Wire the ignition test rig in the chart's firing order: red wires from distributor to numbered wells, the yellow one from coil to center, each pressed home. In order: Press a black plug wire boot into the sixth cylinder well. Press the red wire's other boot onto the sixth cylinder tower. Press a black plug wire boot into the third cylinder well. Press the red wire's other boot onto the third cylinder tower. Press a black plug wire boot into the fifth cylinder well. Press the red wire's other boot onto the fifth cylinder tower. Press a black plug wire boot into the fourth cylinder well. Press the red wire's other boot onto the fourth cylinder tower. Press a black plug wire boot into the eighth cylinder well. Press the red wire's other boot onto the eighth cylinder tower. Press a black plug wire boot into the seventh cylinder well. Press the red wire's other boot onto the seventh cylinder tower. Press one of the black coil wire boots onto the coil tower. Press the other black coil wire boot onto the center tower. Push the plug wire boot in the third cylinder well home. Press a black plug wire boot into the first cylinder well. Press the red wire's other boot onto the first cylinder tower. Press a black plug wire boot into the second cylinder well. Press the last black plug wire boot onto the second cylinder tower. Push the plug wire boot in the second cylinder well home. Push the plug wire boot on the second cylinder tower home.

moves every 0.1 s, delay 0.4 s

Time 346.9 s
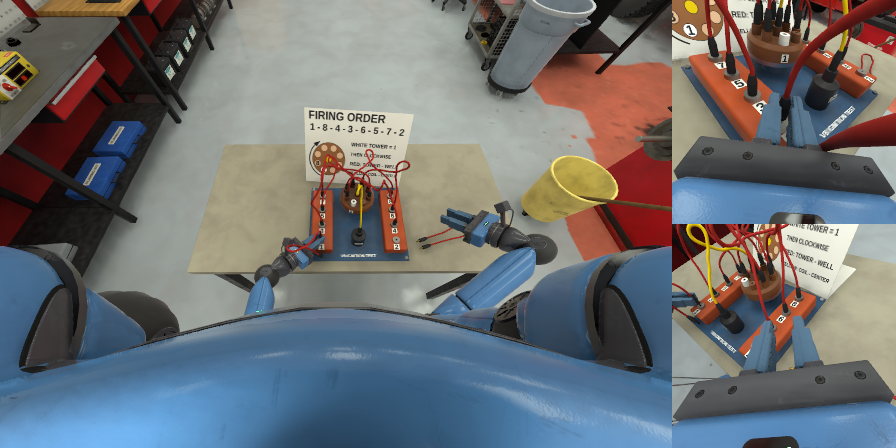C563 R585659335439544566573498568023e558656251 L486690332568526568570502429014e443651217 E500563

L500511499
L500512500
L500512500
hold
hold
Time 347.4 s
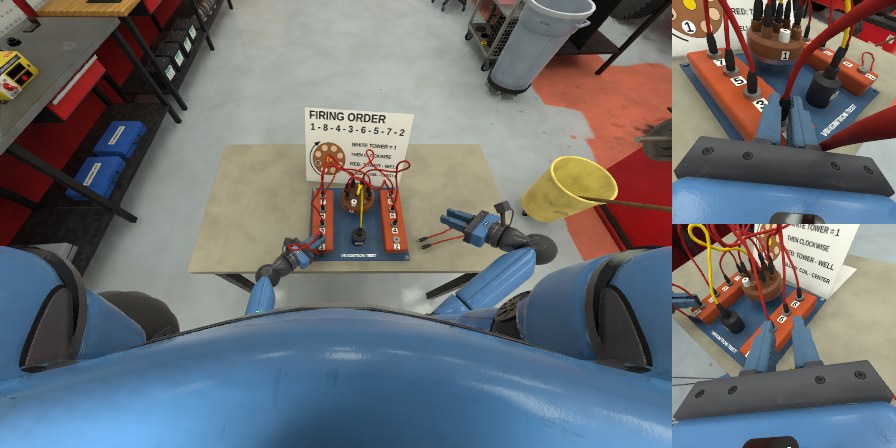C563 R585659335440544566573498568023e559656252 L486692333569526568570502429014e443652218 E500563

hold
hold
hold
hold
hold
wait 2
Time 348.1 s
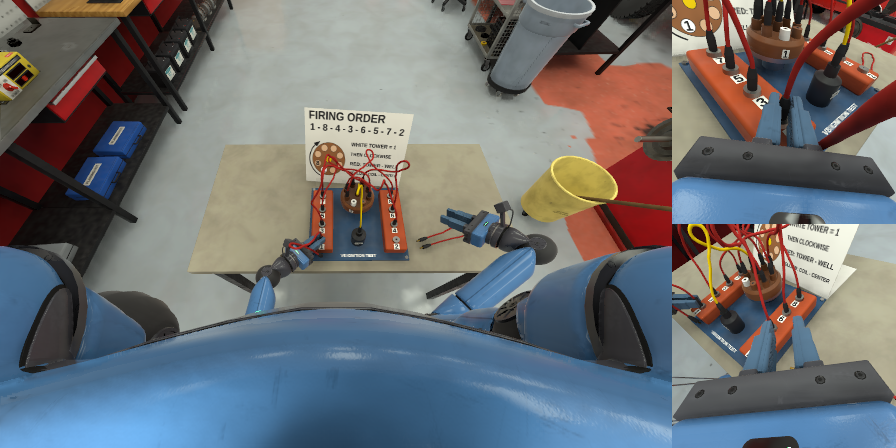C563 R585659335439544566573498568023e558656252 L486693333569525568570501428014e443652219 E500563

hold
L500507500
L500503500
L500500500
L500499500
L500499500500500500514
L500499499500500500509
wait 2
L499499498
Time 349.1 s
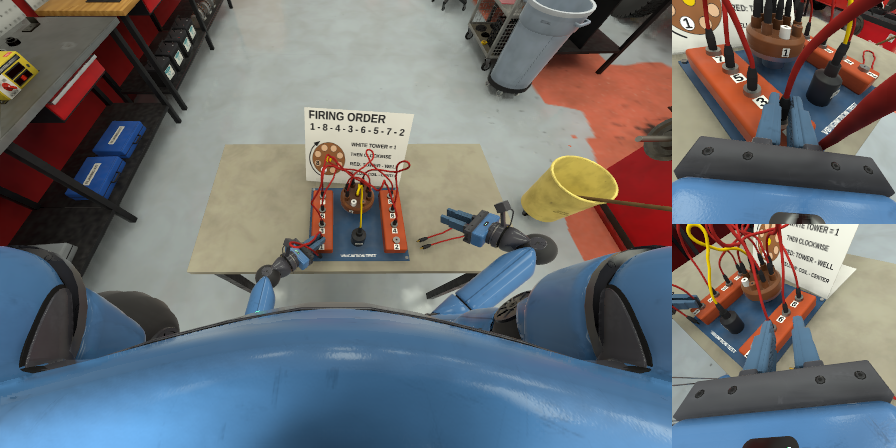C563 R585659335439544566573498568023e558656251 L486693332569527567570501428014e443651217 E500563

L493496493
L486493487
L483491483
L485492483
L491495490
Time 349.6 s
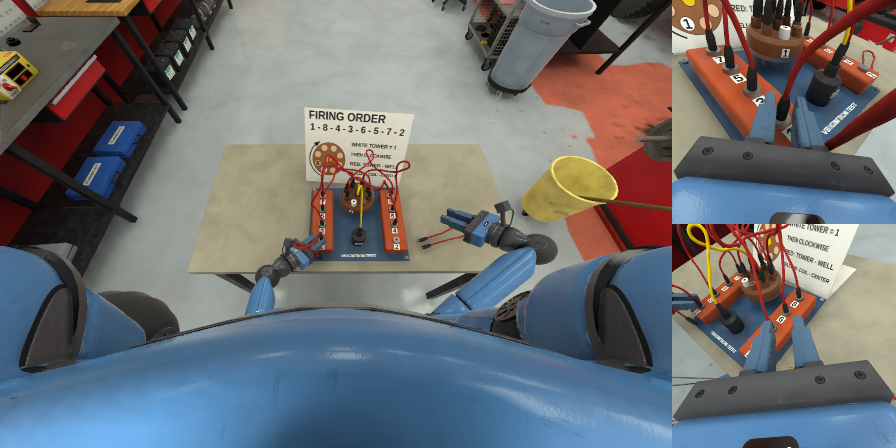C563 R585659335439544566573498568023e559656251 L486693332569527567570501428023e443651217 E500563

hold
hold
hold
hold
hold
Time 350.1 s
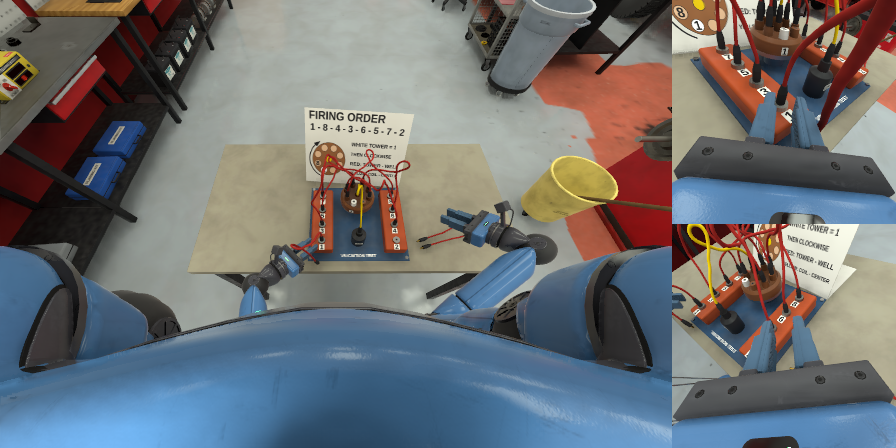C563 R585659335439544566573498568023e558656252 L479689325569527567570501428023e450649211 E500563

hold
L495502502499506502500
L489504504498513503500
L486505504497516503500
L487506502497516504500
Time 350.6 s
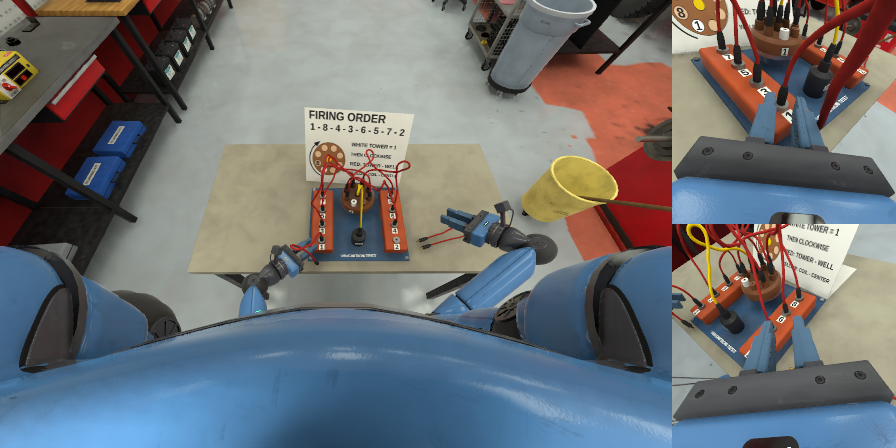C563 R585659335439544566573498568023e559656251 L479689325569527567570501428023e450649211 E500563

L487507499498516504500
L487507496498516504500
L488507493498516504500
L490508491498516504500
L493509489499516504500
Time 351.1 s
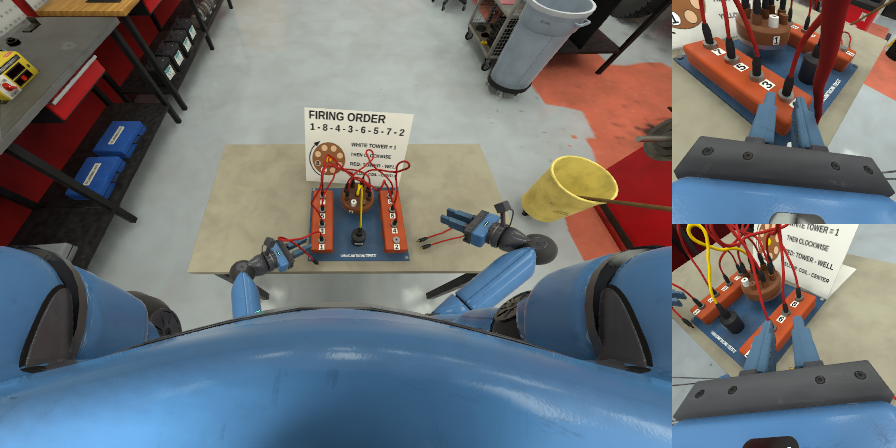C563 R585659335440544566573498568023e558656251 L474691326580533550553502415023e453653223 E500563

L495510488499516503500
L498511486500516503500
L502511485502516502500
L505512483503516502500
L505512484503515502500
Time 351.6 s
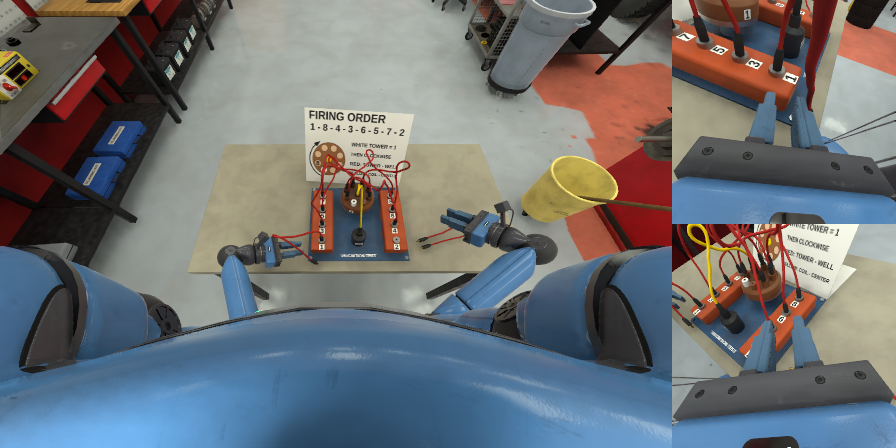C563 R585659335439544566573498568023e559656252 L468695322589540523525502403023e449656238 E500563

L504507490501509501500
hold
hold
hold
hold
